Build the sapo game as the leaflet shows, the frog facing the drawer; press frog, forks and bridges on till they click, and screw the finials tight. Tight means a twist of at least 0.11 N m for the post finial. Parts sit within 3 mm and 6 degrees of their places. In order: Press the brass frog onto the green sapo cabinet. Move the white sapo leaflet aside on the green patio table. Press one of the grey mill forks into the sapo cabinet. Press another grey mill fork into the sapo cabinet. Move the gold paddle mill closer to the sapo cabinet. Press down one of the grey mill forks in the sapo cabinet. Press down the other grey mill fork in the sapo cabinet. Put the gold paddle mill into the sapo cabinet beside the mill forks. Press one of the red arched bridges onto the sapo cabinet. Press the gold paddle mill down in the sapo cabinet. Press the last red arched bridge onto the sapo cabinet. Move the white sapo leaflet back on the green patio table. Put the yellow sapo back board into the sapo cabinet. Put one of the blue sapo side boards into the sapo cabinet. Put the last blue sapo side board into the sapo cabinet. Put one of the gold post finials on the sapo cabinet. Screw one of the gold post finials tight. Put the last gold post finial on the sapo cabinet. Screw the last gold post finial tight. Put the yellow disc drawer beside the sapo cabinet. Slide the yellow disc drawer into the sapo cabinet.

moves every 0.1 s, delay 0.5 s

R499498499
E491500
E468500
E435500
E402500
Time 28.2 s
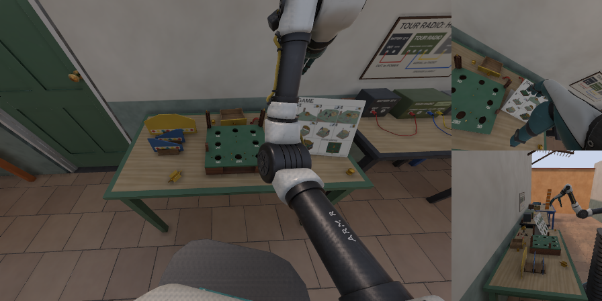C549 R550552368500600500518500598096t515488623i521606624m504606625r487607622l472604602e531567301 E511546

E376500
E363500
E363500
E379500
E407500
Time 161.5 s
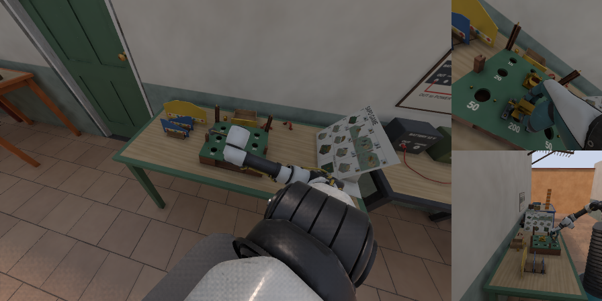C548 R514634376493600507527495596010t515531624i524557625m506556624r490542556l478542551e577600304 E454546

R497476501
R490469502
R483471503
R475481503500500501500
R471491504
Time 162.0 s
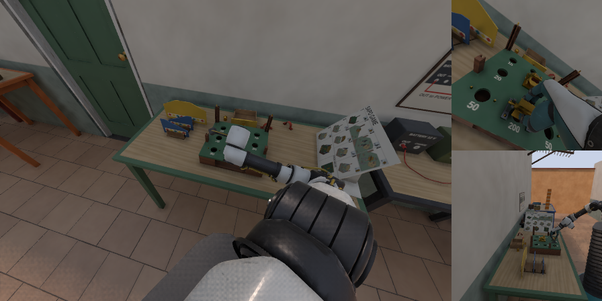C548 R513632376493600507527495596010t515531624i524557625m506556624r490543556l478542551e578598305 E454546

R470497504
R469497504
R461497504500499499500
R452498505
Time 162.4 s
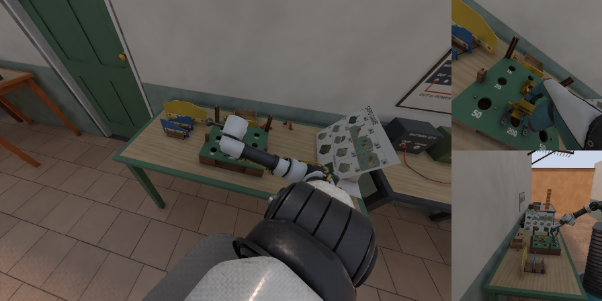C548 R508622377492599507527495596010t515531624i524557625m506556625r490543556l478542551e567604308 E454546

R445498505500499500500
R444498506
R445498505500499500500
R445498505
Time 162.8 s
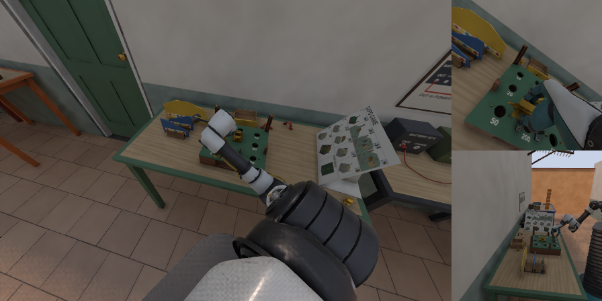C548 R495621379493600506526496596010t515531624i524557625m506556625r490543556l478542551e538618304 E454546

R447502504
R450510504500499501500t501515496i498489496
R463526504
R479541503
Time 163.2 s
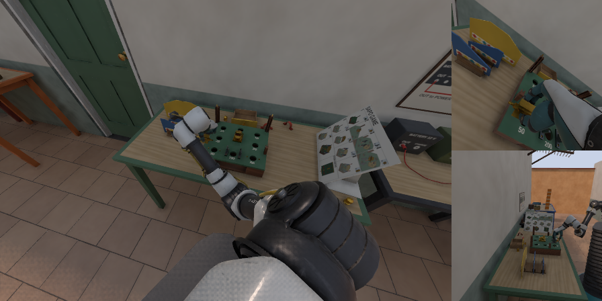C548 R472621382493600505525497597010t515531624i524557625m506556625r490543556l478542551e508618301 E454546

R493548501
R499547498
R501540497
R500532496
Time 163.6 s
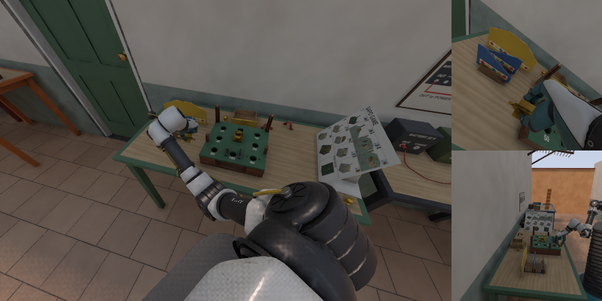C548 R453626385493600505523497597010t514531624i524556625m506556625r490543556l478542551e492613298 E454546

R499518498
hold
hold
hold
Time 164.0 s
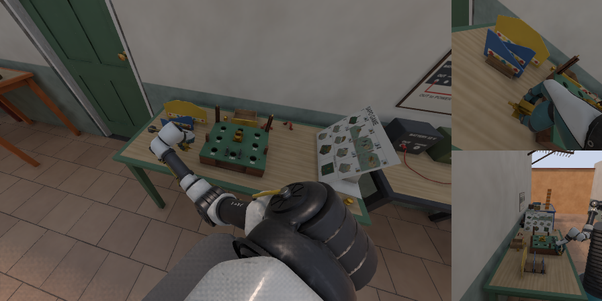C548 R450644385493600505523497597010t514531624i524556625m506556625r490543556l478542551e494615295 E454546

hold
hold
R502497498
hold
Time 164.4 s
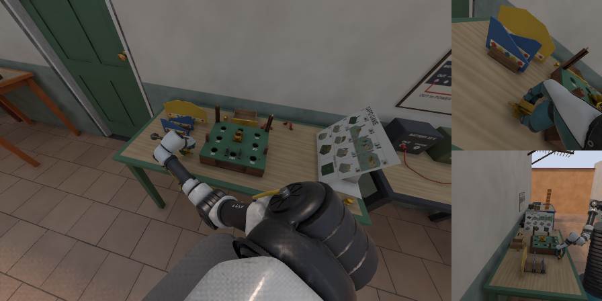C548 R450651385492600505524497597010t514531624i524556625m506556625r490543556l478542551e495617294 E454546

hold
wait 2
R500500499500501500500
R501502498500502500500t503516496
R501504498500503500500
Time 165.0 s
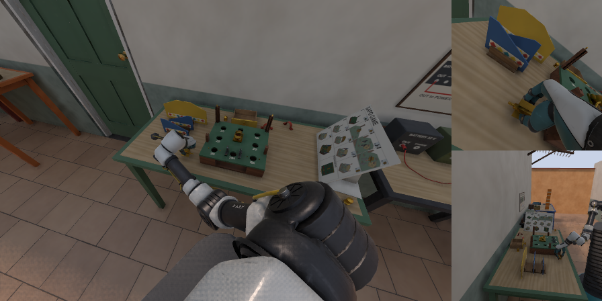C548 R450651384492600505524497597010t514531624i524556625m506556625r490543556l478542551e495617294 E454546

R501504498500503500500
R500504498
R500504498
R500505498
R500504499
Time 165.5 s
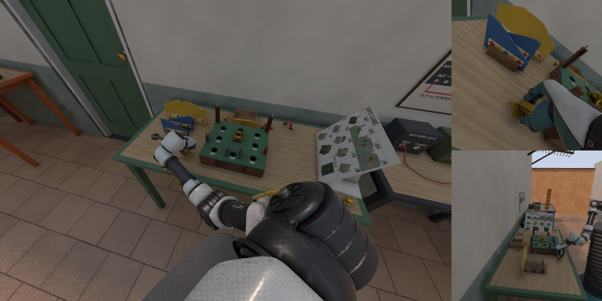C548 R451652384492600505526497597010t514531624i524556625m506556625r490543556l478542551e495617293 E454546

R500504499
R500504499
R500503499
R500498498
